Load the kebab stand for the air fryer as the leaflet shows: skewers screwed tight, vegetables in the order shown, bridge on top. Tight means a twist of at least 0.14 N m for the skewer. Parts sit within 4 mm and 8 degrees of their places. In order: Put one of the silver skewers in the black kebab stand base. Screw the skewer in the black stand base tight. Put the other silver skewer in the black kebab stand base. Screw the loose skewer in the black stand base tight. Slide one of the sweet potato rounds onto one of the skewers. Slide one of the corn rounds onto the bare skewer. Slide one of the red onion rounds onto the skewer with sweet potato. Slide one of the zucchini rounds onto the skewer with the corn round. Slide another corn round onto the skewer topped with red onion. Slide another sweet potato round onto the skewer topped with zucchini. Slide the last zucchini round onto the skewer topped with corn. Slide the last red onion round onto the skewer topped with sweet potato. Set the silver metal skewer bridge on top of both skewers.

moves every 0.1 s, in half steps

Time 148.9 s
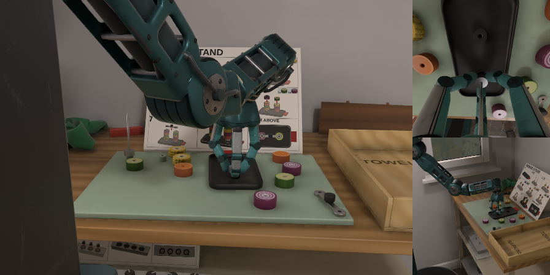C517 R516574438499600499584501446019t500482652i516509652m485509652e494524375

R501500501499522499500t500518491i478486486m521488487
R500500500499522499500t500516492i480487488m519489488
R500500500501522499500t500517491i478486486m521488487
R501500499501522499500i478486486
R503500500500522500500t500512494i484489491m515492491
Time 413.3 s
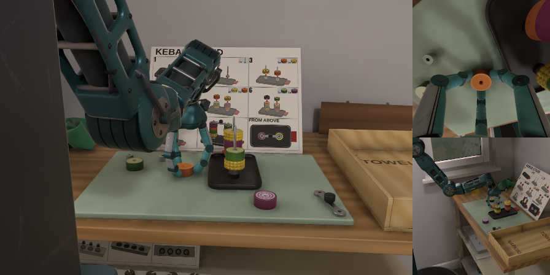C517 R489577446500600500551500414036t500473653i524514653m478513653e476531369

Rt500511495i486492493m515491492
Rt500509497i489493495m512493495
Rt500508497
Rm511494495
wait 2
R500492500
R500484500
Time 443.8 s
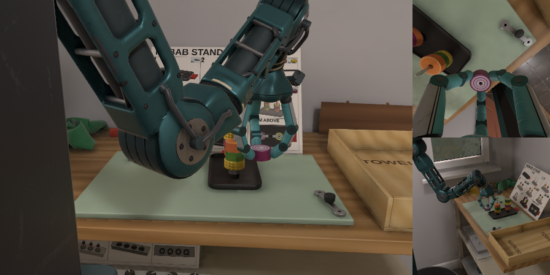C517 R525555415500600500517500401035t500473652i521512652m477513652e490533357

R489448525500486500500
R489452528500486500500
R484456533500486500500
R480470542500486500500
R477484551500488500500i485491493m516490493
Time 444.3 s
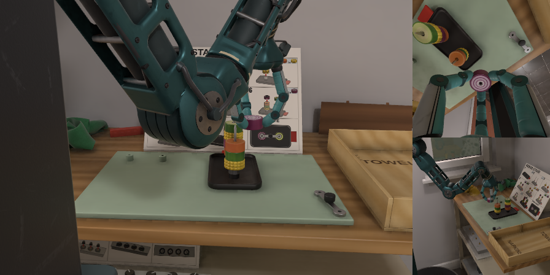C517 R522544423500600500529500404035t500473652i521512652m477513652e493527366

R476494555499490501500
R477494554500492500500m516490493
R482496547501492501500m516489493
R484500538501494501500m516489493
R491508525m516489493
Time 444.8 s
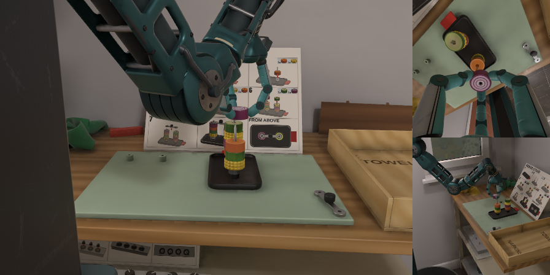C517 R516543436499600499536500407035t500474652i521512652m477513652e493522374

R494512514501498499500m516489492
R497510506m516489492
Rm515489492
Rm515489492
Rm515489493
Rm515489493
R501502501m515489493
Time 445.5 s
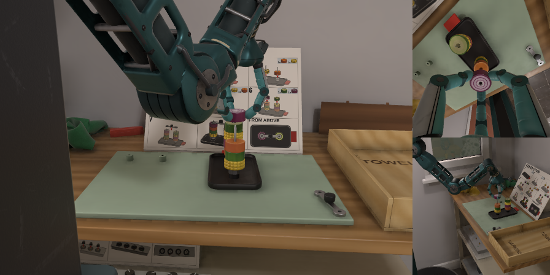C517 R516545438500600500537500407035t500473652i521512652m477513652e492522374

R503506500m515489493
R501508499m515489493
R500508500m515489493
R500506500m515489492
R500506500m515489492
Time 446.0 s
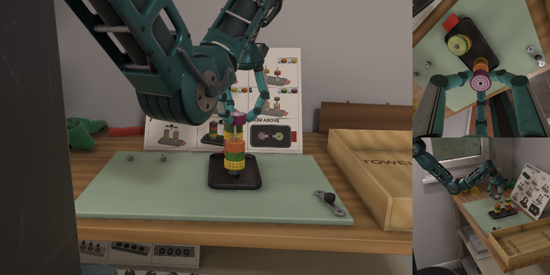C517 R516546438500600500537500407035t500473652i521512652m477513652e492523374

R500508500i486491493m515489493
R500508500m515489493
R500508500m515489493
R501508499m515489493
R501510499m515489493
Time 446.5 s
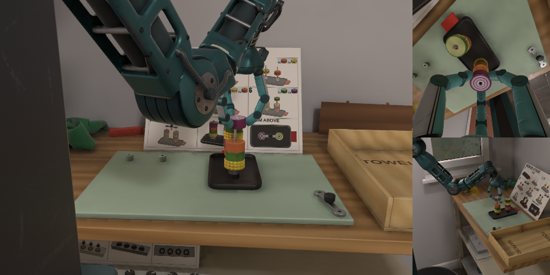C517 R516548438500600500537500407035t500473652i521512652m477513652e491523373

R500510500i486491493m515488493
R500510500i486491493m515488492
R500510500i486491493m515488492
R500510500i486491493m515488492
R500510500i486491493m515488493
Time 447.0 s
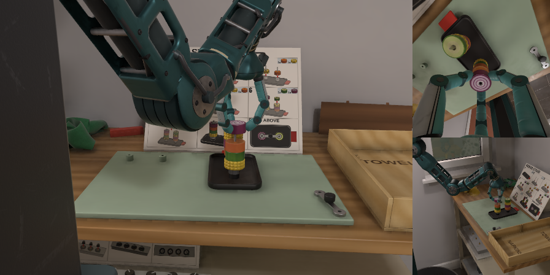C517 R516551438500600500537500407035t500473652i521512652m477513652e491524372

R500512500i486491493m515488493
R501512501i486491493m515488492
R500510500i486491493m515488492
R500510500i486491493m515488492
R501512499i486491493m515488492
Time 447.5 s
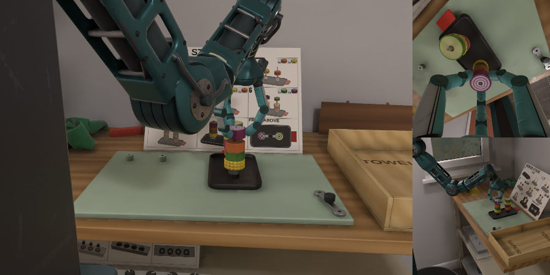C517 R516554438500600500537500407035t500473652i521512652m477513652e490525371

R501512499i486491493m515488492
R500510500t500513495m515488493
Rm515488493
R500504500m515488493
Ri486491493m515488492
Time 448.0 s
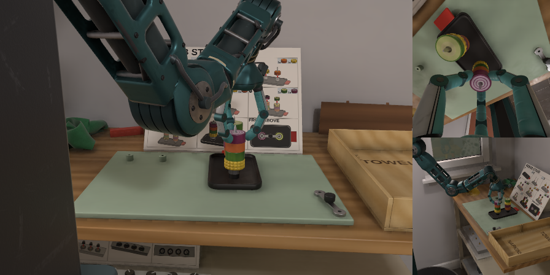C517 R516556438500600500537500407035t500474652i521512652m477513652e490526371

Ri486491493m515488492
R501504501i486491493m515488492
Rm514488493
R500500500m514488493
Rm514488493
Rm514487493
Rm514487493
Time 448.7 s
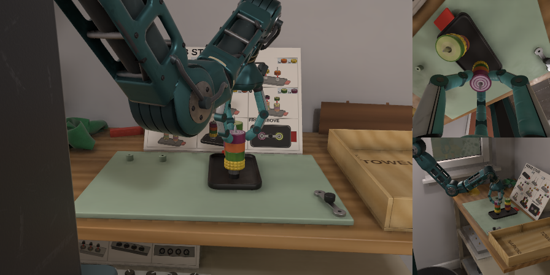C517 R516556438500600500537500407035t500474652i521512652m477513652e490526371

Rm514487493
Rm514487493
Ri487491494m514488493
Rt500506498i494496497m507494497
Rt500499500i500500501m500500501
Ri501500500m499500500
Rt500499500i501501500m499501500
Rt500498500i502501499m499501499
Rt500497500i503502500m498501500
Rt500497500m497502500
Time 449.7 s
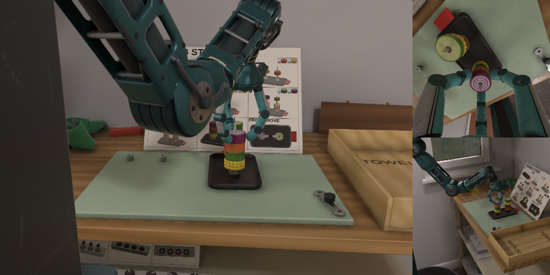C517 R516556438500600500537500407041t500470652i524514652m474515652e490526371

Rt500499500i503502500m498501500
Rt500499500i503502500
hold
hold
hold
R500496500
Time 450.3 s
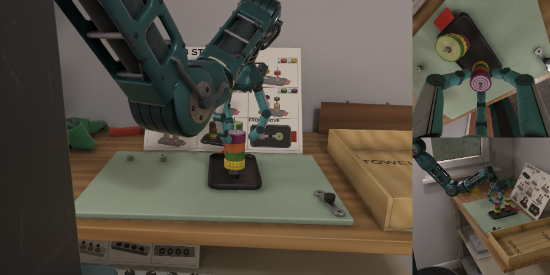C517 R516556438500600500537500407047t500468652i528516652m472516652e490526371

R501490501
R501482501
R500478500
R500476500
R500478500
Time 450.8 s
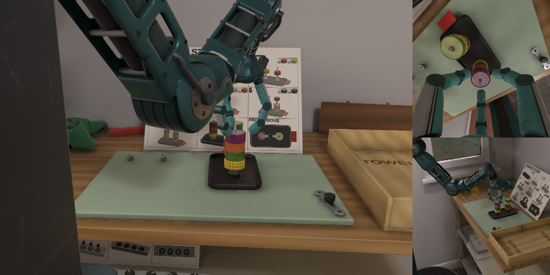C517 R516552438500600500537500407047t500468652i528516652m472516652e491524372

R500480500
R500486500
R500492500
hold
hold
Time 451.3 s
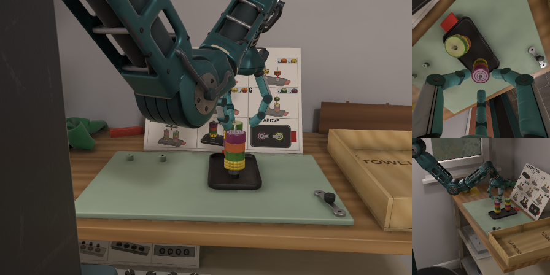C517 R516549438500600500537500407047t500468652i528516652m472516652e491523373

hold
R500492500t500505500i496498500m504498500
R503484497
R511480492500498500500i496498500m504498500
R523484483500496500500t500504500i496498500m504498500
R537490475500494500500t500503499i496498499m504498499
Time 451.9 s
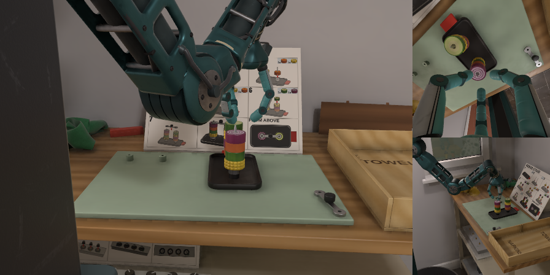C517 R519545436500600500538500407037t500474652i523513652m477513652e493522373

R548498466500494500500t500501500i499499500m501499500
R554502463500494500500t500503499i496498499m504498499
R552504462500492500500t500507497i491495496m509495496
R550512465500492500500t500501500i499499500m501499500
R547520465499492501500t500498502i503502502m497502502
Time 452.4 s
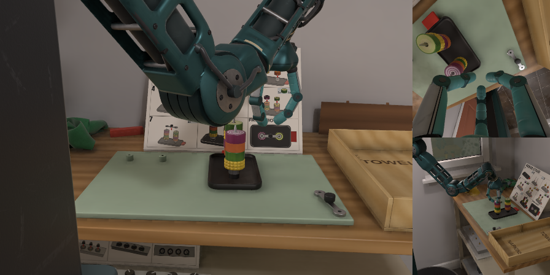C517 R531546427500600501544500410022t500480650i516509650m484509650e500522369

R545524466497490500500t500496502
R545526469500490500500t500498501
R545528469500490500500
R547528468500490500500
R547526468500490500500
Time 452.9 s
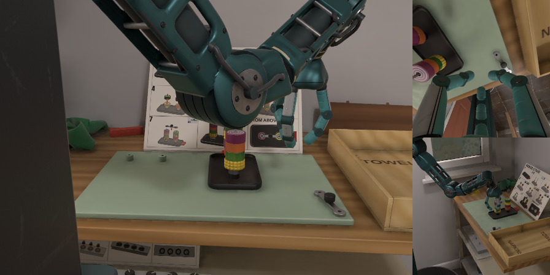C517 R543553419499600500551500414032t500476652i521512653m479512653e506521364

R545526469500492500500
R544528468499492499500
R544530468500490497500
R541534470501492499500
R534540477500494500500
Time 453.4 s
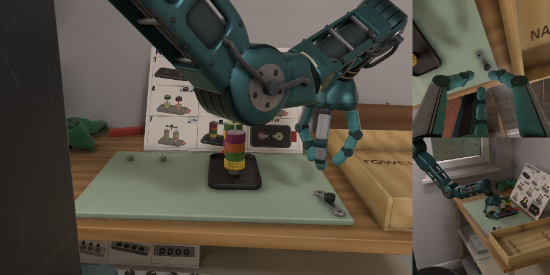C517 R554560411500600500558500418032t500476652i521512653m479512653e511519360

R520542489
R508542497
R500534500
R499524499
R499512499
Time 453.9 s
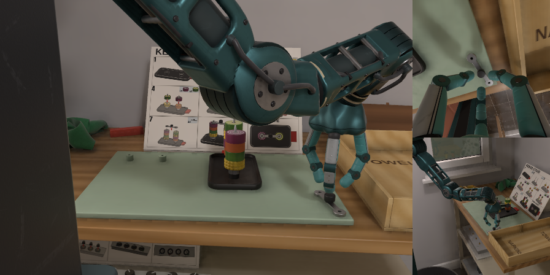C517 R557570409500600500559500419032t500476652i521512653m479512653e512518359

hold
hold
hold
R499500501500498500500
Rt500502500i498499500m502499500
R501504501t500504499i495497498m505497498
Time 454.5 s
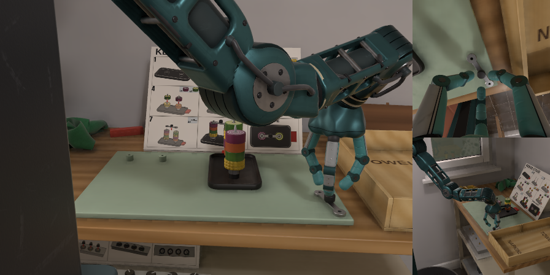C517 R557571409500600500560500420031t500476652i521512653m479512653e512519359

R503508503t500502500i498499500m502499500
R503512503t500504499i494497498m505497498
R500512503t500500501i501500501m499501501
R500512503
R501512501
